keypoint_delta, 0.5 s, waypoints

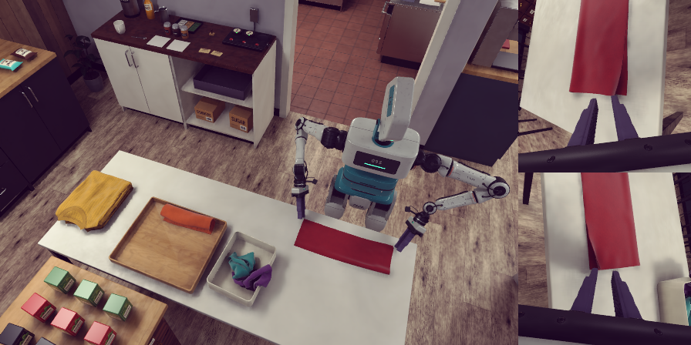R 225 1684 1081, 5 72 -69, -51 -57 -64, 27. L 714 1683 886, -51 72 -47, 7 58 82, 27. Base. Camera 1721, 0 77 64, 100 1 0

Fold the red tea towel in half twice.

R442446418507525542500522515 L487443400525526537510524512 B500500500
